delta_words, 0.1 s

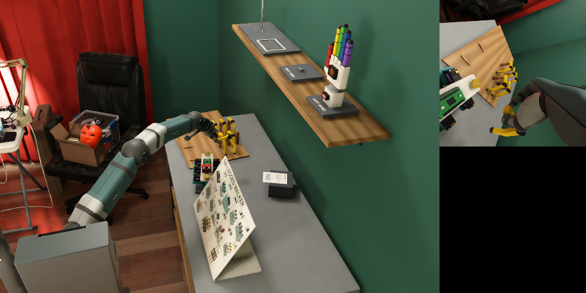R -8 1035 1515, 55 83 3, -5 -1 100, 5, tips 16 32 124, 17 61 126, 6 45 62. Base. Camera 1258, 0 58 81, 100 0 0

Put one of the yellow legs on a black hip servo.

R down 45 away 7 ccw 1 close 5t504531487i504471486m500500500 B500500500
